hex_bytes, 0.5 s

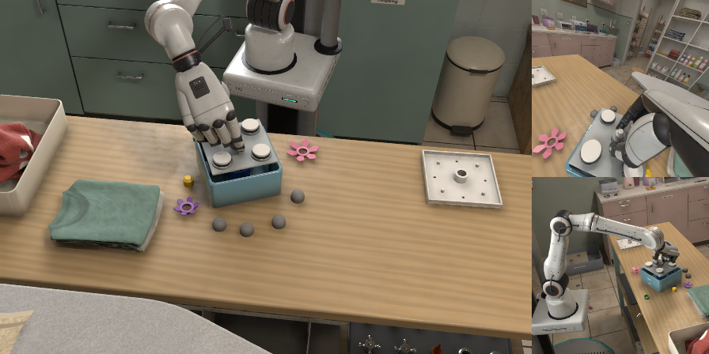R -54 961 1056, 33 94 9, 28 0 -96, 11, tips 21 43 176, 22 88 178, 10 62 95, -14 58 84, -30 58 76. Camera 1087, 1 72 70, 100 -1 0

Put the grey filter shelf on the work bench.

9B68D14677F47F9844FFF80080080080080080080280E7CD7FD8107E37F980C7E1
